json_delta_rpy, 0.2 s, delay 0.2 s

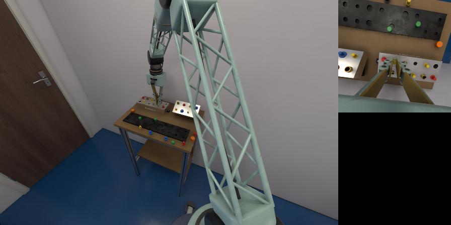R 850 -30 971, 0 0 -100, 70 71 0, 12. Base. Head -21 39. Camera 60 179 1523, 72 -28 -63, -36 -93 0

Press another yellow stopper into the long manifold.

{"arm": {"position": {"x": -0.7, "y": 0.4, "z": -4.5}, "grip": 0.06}}
